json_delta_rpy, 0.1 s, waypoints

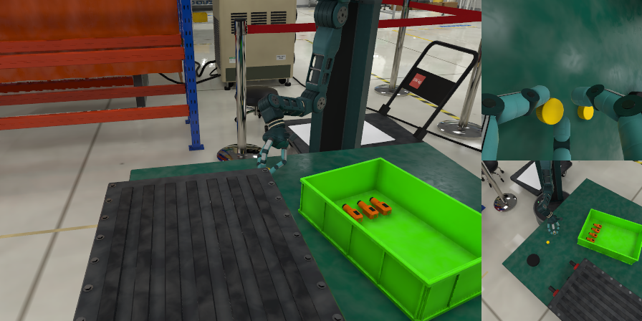R 537 -7 536, 72 6 -70, 42 -83 36, 29, tips 0 -23 152, 18 10 152, -21 12 152. Camera 1565 612 1184, -73 -51 -46, -57 82 -1

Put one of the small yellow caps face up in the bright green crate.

{"arm": {"position": {"x": 20.8, "y": 53.1, "z": 33.2}, "rotation": {"roll": -0.2, "pitch": -0.1, "yaw": 0.1}, "grip": 0.18, "thumb": {"thumb_x": 0.0, "thumb_y": 2.0, "thumb_z": -1.0}, "index": {"index_x": -0.4, "index_y": 0.3, "index_z": 0.0}, "middle": {"middle_x": 0.9, "middle_y": -0.9, "middle_z": -0.4}}}
